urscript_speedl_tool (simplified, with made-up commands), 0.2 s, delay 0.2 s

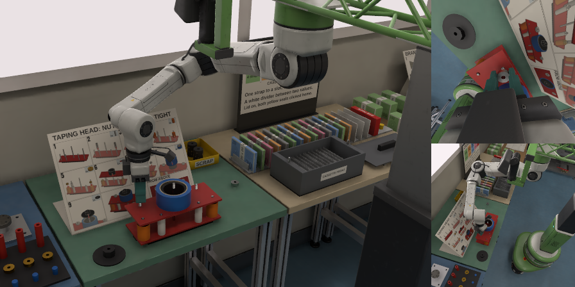R -189 812 1243, 0 100 0, -20 0 98, 26. Base. Camera 931, 2 46 89, 100 -4 0

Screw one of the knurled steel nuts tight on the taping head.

speedl(in_tool([0.004, -0.004, 0.023, 0.00, 0.00, 0.00]), a=5)
rq_move(255)
set_base([0.000, 0.000, 0.00])
